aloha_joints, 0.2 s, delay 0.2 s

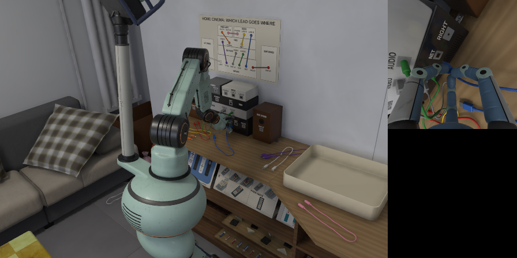R joints -26 48 108 -141 37 -18, 581 214 61, 76 0 -65, -65 0 -76, 5, tips 0 -16 145, 7 2 136, -7 2 135. Torso joints 277. Base. Camera -716 -866 923, 61 65 -45, 70 -71 -7
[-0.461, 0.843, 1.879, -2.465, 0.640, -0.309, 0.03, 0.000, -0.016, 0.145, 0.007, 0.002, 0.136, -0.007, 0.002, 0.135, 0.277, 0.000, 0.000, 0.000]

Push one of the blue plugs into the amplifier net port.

[-0.514, 0.919, 1.836, -2.350, 0.834, -0.335, 0.00, 0.000, -0.012, 0.143, -0.004, -0.001, 0.128, 0.002, -0.001, 0.128, 0.277, 0.000, 0.000, 0.000]
